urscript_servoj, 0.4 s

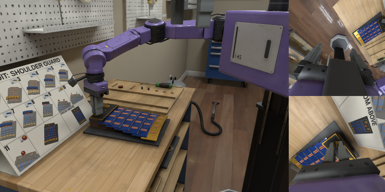R joints 89 31 76 61 70 91 -22, 633 -230 78, 1 1 -100, 42 -91 -1, 15. L joints 165 7 22 84 20 -102 53, 485 157 434, 0 0 -100, 0 -100 0, 94. Torso joints 736. Base. Camera 762 610 462, -34 -87 -36, -93 36 1
servoj([1.5556, 0.5363, 1.3222, 1.0709, 1.2220, 1.5813, -0.3789]) # right
rq_move(214) # right
servoj([2.8882, 0.1293, 0.3865, 1.4713, 0.3440, -1.7873, 0.9258]) # left
rq_move(0) # left
set_torso([0.736])
set_base([0.000, 0.000, 0.0000])

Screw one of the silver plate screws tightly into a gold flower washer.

servoj([1.5557, 0.5357, 1.3221, 1.0693, 1.2225, 1.5816, -0.3801]) # right
rq_move(225) # right
set_base([0.000, 0.000, 0.0004])
